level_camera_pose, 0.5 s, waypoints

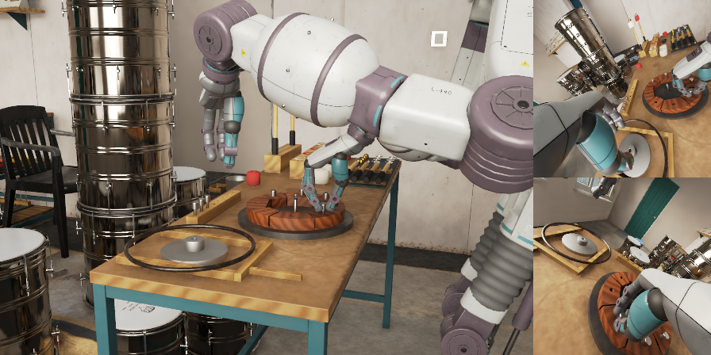R 135 322 1161, -1 100 2, -94 -1 33, 4, tips 22 44 153, 34 67 154, 9 69 155. L -80 175 972, 0 100 0, 33 0 -94, 50, tips 21 -23 153, 29 -93 154, 6 -93 154. Camera 390, 0 22 98, 100 -1 0
R534580540499600502406499533004t500500500i500500500m500500500 L480544493500600500533500406050t500500500i500500500m500500500

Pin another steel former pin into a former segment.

R534581541499600502406499533000t501500500i500499500m501500500 Li500501500
